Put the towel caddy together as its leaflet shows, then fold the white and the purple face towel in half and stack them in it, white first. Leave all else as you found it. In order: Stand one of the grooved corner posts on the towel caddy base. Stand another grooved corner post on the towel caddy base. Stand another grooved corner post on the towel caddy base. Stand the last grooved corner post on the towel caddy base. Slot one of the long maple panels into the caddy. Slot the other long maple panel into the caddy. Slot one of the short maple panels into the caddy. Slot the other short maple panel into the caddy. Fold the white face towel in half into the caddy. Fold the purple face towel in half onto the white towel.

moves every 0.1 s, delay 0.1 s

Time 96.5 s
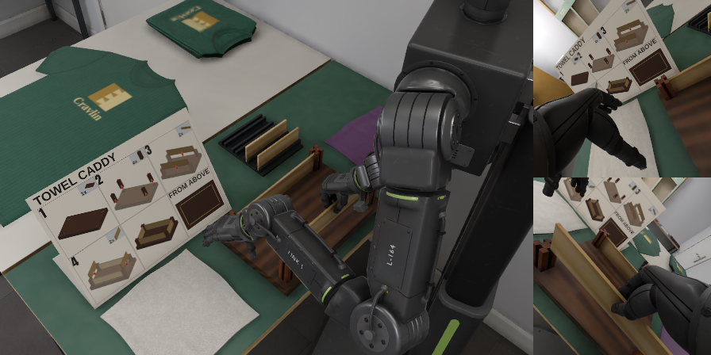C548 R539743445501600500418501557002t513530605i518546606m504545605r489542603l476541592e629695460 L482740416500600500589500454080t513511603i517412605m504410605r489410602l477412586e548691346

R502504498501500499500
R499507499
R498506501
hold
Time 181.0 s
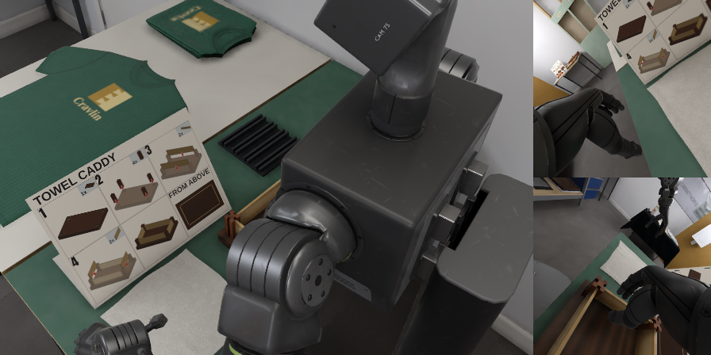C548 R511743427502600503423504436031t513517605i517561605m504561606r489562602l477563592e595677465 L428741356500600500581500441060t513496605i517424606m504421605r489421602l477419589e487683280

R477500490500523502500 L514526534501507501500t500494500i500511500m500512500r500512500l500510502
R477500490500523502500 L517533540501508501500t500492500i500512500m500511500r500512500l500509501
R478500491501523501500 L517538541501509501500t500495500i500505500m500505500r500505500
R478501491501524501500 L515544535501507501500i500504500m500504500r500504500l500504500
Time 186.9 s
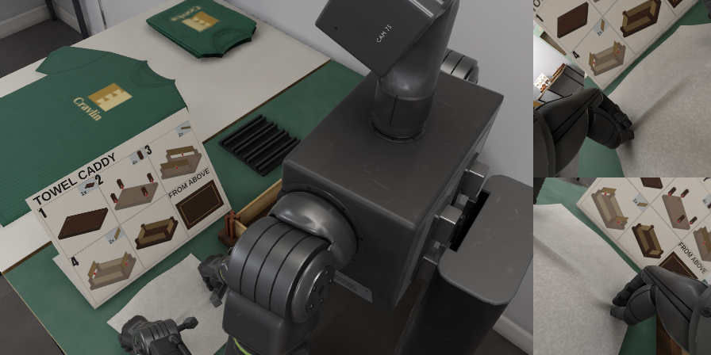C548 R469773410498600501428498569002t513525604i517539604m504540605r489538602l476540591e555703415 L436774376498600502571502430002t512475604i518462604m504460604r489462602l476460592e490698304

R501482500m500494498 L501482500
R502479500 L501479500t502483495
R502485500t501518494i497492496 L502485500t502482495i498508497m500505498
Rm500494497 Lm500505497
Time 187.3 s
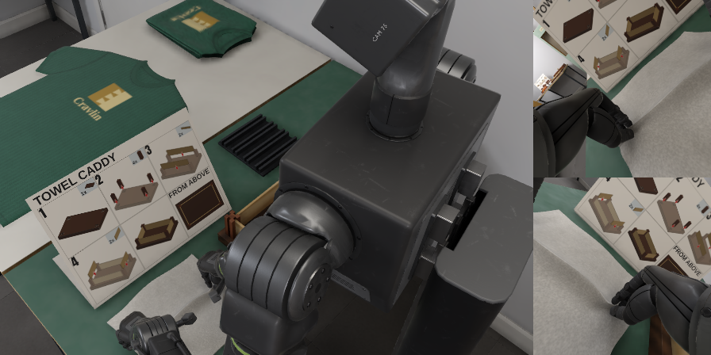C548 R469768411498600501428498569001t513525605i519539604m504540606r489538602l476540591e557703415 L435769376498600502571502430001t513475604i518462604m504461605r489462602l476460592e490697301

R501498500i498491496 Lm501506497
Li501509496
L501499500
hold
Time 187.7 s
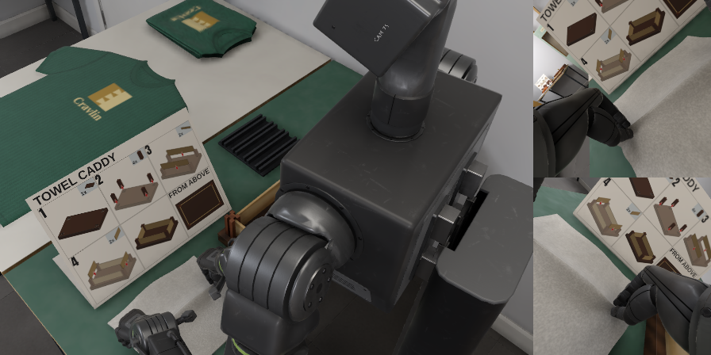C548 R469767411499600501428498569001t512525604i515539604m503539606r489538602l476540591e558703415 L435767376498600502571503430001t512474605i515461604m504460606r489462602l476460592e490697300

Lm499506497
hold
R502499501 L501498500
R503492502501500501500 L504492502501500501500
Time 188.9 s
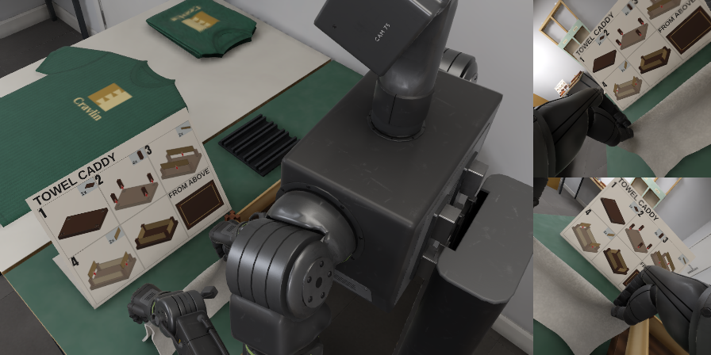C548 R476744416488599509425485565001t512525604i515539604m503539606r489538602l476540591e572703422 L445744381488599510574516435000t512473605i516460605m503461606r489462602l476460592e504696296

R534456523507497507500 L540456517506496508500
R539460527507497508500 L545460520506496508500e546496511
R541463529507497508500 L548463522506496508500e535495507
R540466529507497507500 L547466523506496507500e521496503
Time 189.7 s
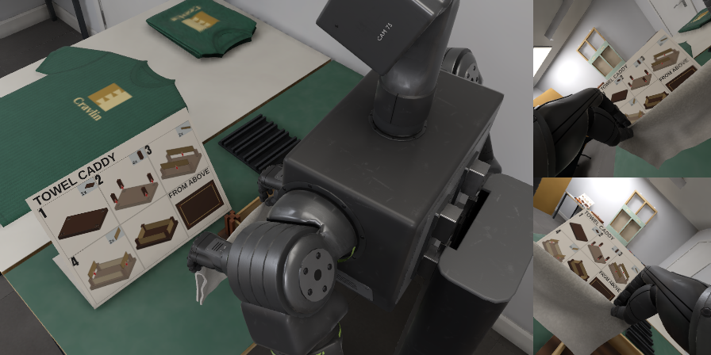C548 R500717433470593520424464555001t512526605i515539604m503539606r489538602l476540591e603691433 L472718394469593521575537446000t512473605i516460605m503460606r489462602l476460592e525695300

Rt502518494
hold
hold
hold
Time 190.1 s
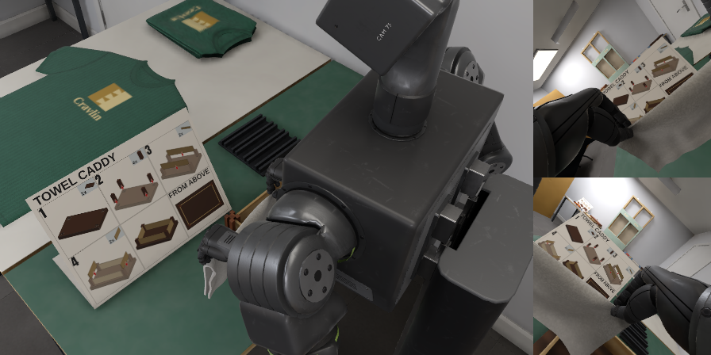C548 R503715435468592522425461553001t512526605i515539604m503539606r489538602l476540591e607688436 L475715396468592522575539447000t512473605i516460605m503460606r489462602l476460592e524695300

hold
hold
L499500499
hold
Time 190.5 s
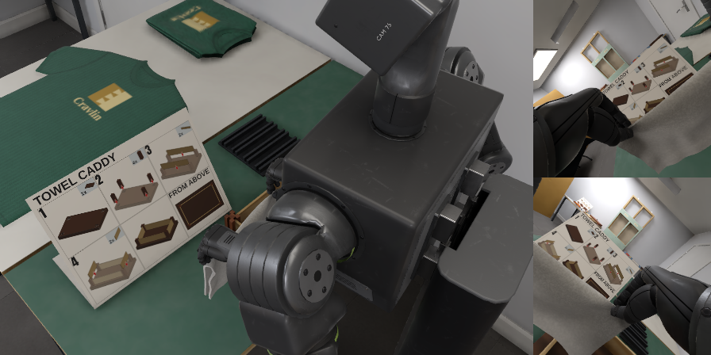C548 R503715434468592522425461553001t512526605i515539604m503539606r489538602l476540591e607688436 L475715396468592522575539447000t512473605i516460605m503460606r489462602l476460592e524695300

hold
hold
hold
hold
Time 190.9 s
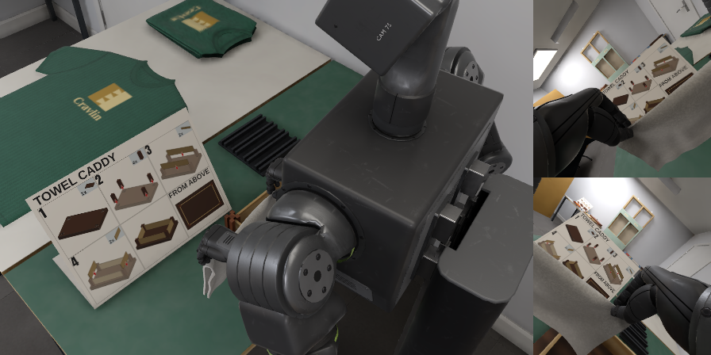C548 R503715434468592522425461553001t512526605i515539604m503539606r489538602l476540591e607688436 L475715395468592522575539447000t512473605i516460605m503460606r489462602l476460592e524695300

hold
hold
hold
hold
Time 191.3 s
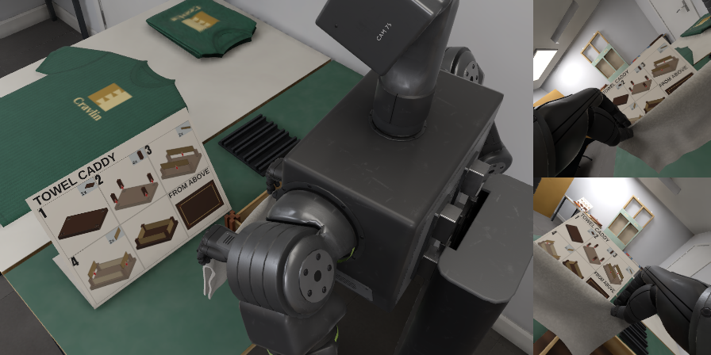C548 R503715434468592522425461553001t512526605i515539604m503539606r489538602l476540591e607688436 L475715395468592522575539447000t512473605i516460605m503460606r489462602l476460592e524695300

hold
hold
hold
hold
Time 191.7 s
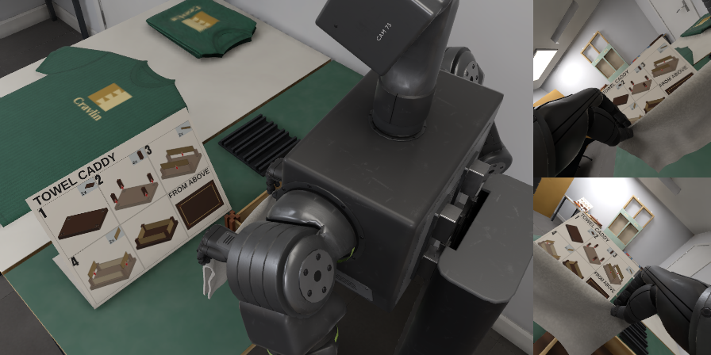C548 R503715434468592522425461553001t512526605i515539604m503539606r489538602l476540591e607688436 L475715395468592522575539447000t512473605i516460605m503460606r489462602l476460592e524695300

hold
hold
B499498499
B497490495
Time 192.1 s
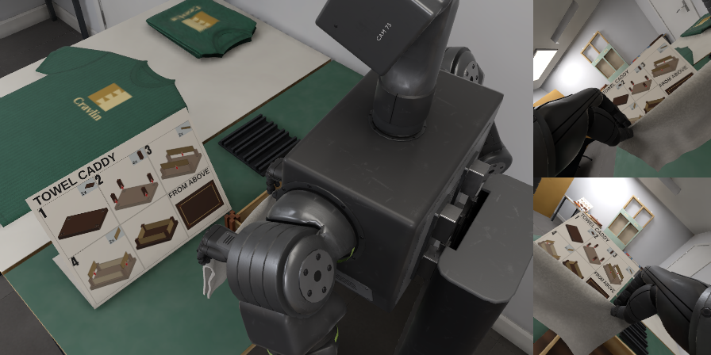C548 R503715434468592522425461553001t512526605i515539604m503539606r489538602l476540591e607688436 L475715395468592522575539447000t512473605i516460605m503460606r489462602l476460592e524695300

B494477489
B491464483
B488455477
B486448474
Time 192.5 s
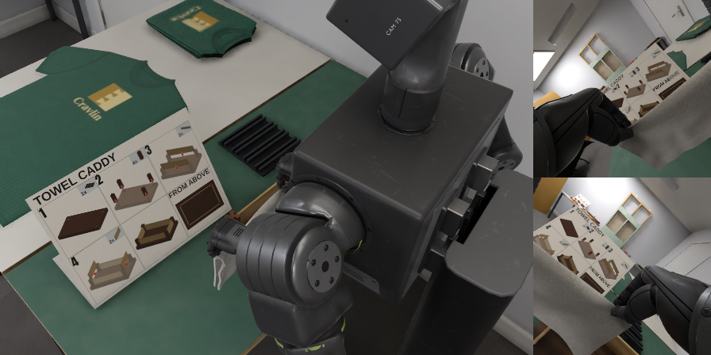C548 R511715441470592524426462555001t512526605i515539604m503539606r489538602l476540591e616688440 L482716402469592524574539445000t512473605i516460605m503460606r489462602l476460592e529695307

B486445473
B486447474
B487453476
B489461480
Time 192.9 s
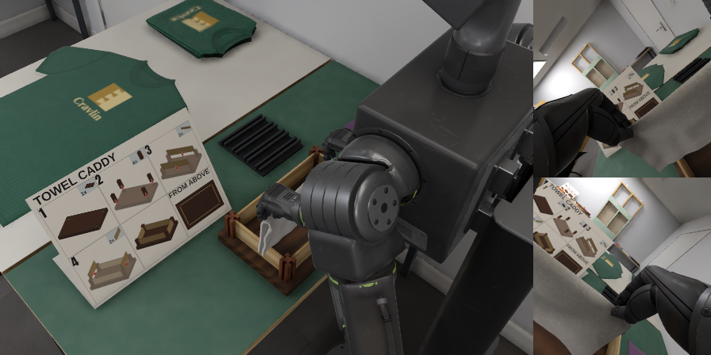C548 R538715459471592525431461561001t512526605i515539604m503539606r489538602l476540591e640688449 L506715424470592526569539439000t512473605i516460605m503460606r489462602l476460592e543695323

B493472486
B496485493
hold
hold
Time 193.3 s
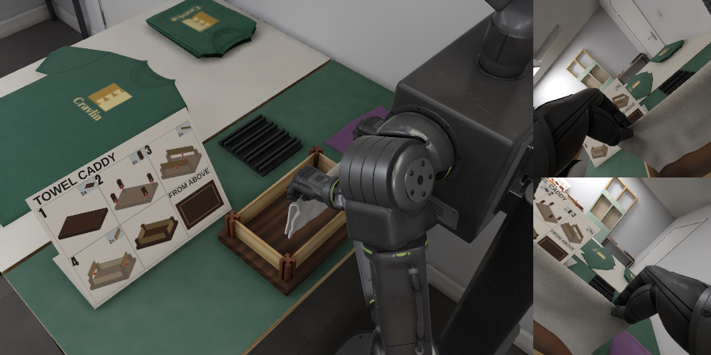C548 R553715468472592527434461564001t512526605i515539604m503539606r489538602l476540591e654688452 L519715433471592527566539436000t512473605i516460605m503460606r489462602l476460592e551695331

hold
hold
hold
hold
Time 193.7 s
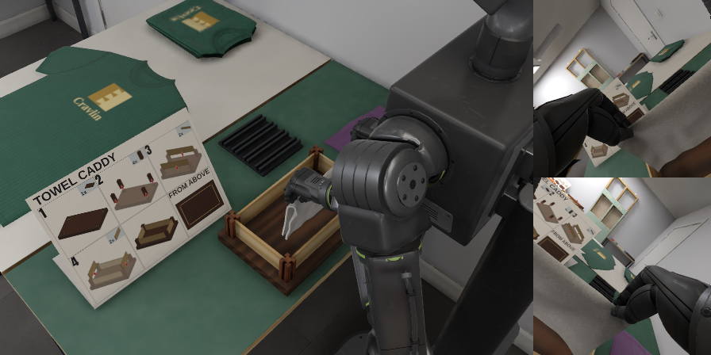C548 R551715467472592527434461564001t512526605i515539604m503539606r489538602l476540591e654688453 L518715433472592527566539436000t512473605i516460605m503460606r489462602l476460592e551695331

hold
hold
hold
hold
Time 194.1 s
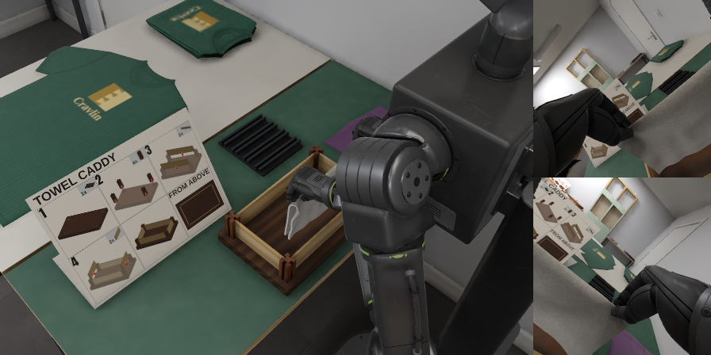C548 R552715468472592527434461564001t512526605i515539604m503539606r489538602l476540591e654688453 L518715433472592527566539436000t512473605i516460605m503460606r489462602l476460592e552695331

hold
hold
hold
hold
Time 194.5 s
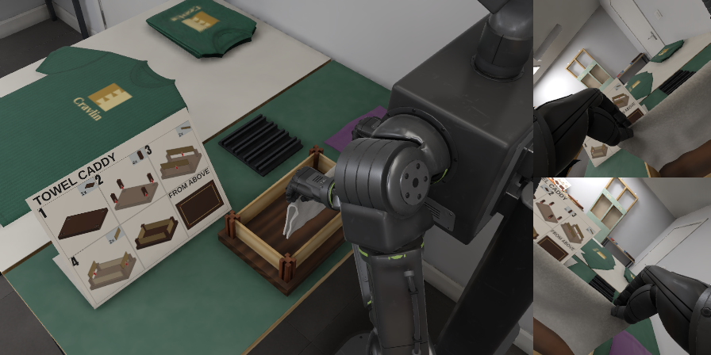C548 R551715467472592527434461564001t512526605i515539604m503539606r489538602l476540591e654688453 L518715433472592527566539436000t512473605i516460605m503460606r489462602l476460592e552695331

hold
hold
hold
hold
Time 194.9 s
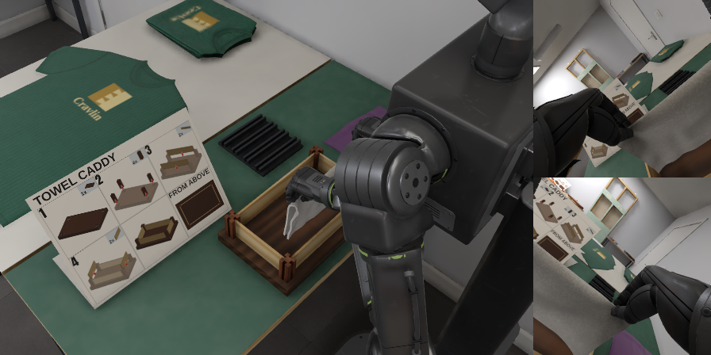C548 R551715467472592527434461564001t512526605i515539604m503539606r489538602l476540591e654688453 L518715433472592527566539436000t512473605i516460605m503460606r489462602l476460592e552695331

hold
hold
hold
hold
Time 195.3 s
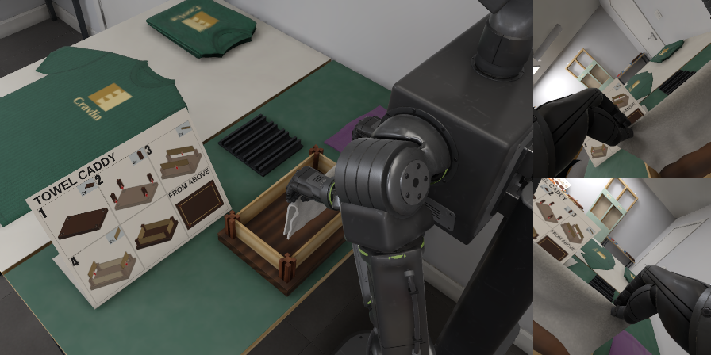C548 R551715467472592527434461564001t512526605i515539604m503539606r489538602l476540591e654688453 L518715433472592527566539436000t512473605i516460605m503460606r489462602l476460592e552695331

hold
hold
hold
R500509499 L500509499
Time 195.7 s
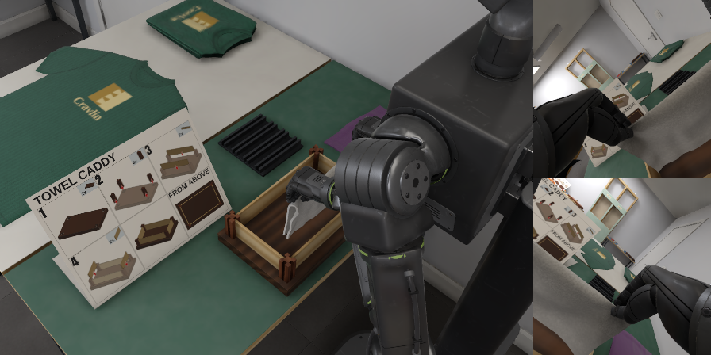C548 R551715467472592527434461564001t512526605i515539604m503539606r489538602l476540591e654688453 L518715433472592527566539436000t512473605i516460605m503460606r489462602l476460592e552695331

R500520498499500499500 L500520498499500499500
R500532497499500498500 L500532496498500498500
R500540496498499498500 L500540495498499497500
R499544497498499498500 L499544496498499497500
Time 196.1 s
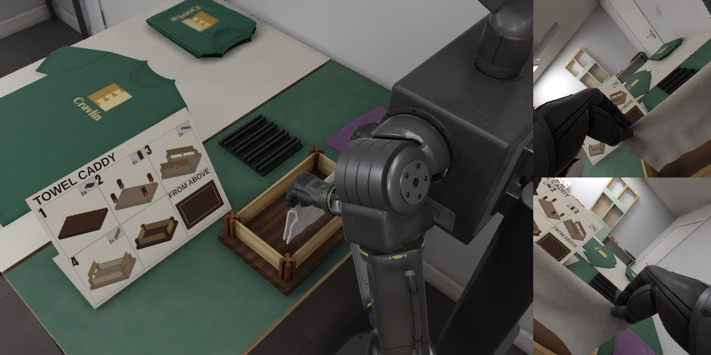C548 R551721467473593526433462565001t512526605i515539604m503539606r489538602l476540591e654688451 L518721433472592526566538436000t512473605i516460605m503460606r489462602l476460592e551694330

R496545500498499498500e491506498 L496544499
R490540506e485509501 L490539507499500498500
R484534514e480511505 L483534514
R479528519e477512506 L478529519
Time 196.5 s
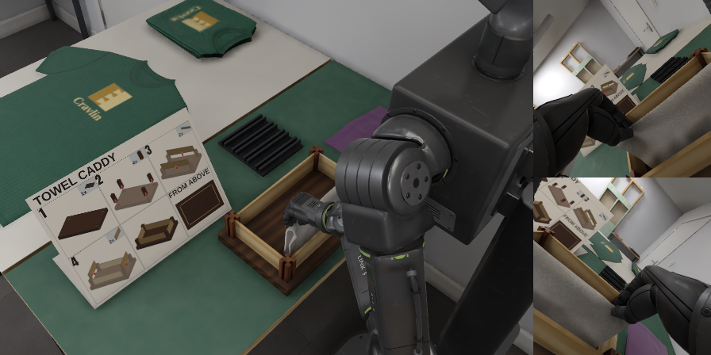C548 R550736467475594524432465564001t512526605i515539604m503539606r489538602l476540591e651691450 L517736432475594524568535436000t512473605i516460605m503460606r489462602l476460592e551695332

R477526522e475512507 L477526521e474512523
R477526522e474511507 L477525521e468511523
R477526521e473511507 L477526521e471510524
R478526519 L478527519e476508524
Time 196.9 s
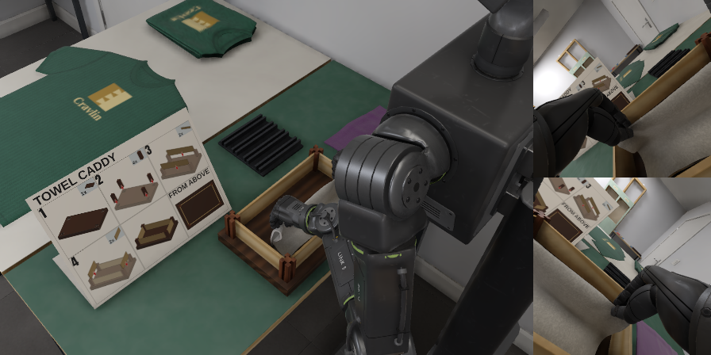C548 R543747474475594524432466565001t512526605i515539604m503539606r489538602l476540591e643695452 L510747440475594524568534436000t512473605i516460605m503460606r489462602l476460592e543699340

R480526518 L480527518e475506524
R482527518 L481527517e477505524
R483527517 L482527516e483504525
R485525514 L484524515
